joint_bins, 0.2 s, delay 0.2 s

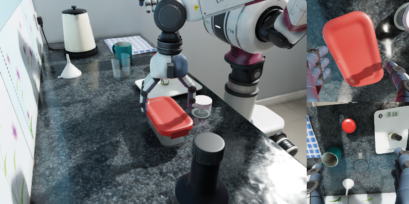R joints 168 15 49 91 -29 -84 -42, 497 -84 1181, 0 0 -100, 0 100 0, 126, tips 0 -75 145, 23 74 147, 0 74 147, -23 74 147. L joints 153 41 33 93 -55 -71 6, 591 336 996, 1 0 -100, -93 36 -1, 107, tips 0 63 145, 23 -62 146, 0 -62 146, -23 -61 147. Torso joints 145. Camera 816 830 1330, -30 -80 -52, -94 35 -1

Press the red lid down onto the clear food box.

128 128 128 128 128 128 128 255 128 128 128 128 128 128 128 128 128 128 128 128 127 126 124 131 127 135 141 218 128 128 128 128 128 128 128 128 128 128 128 128 128
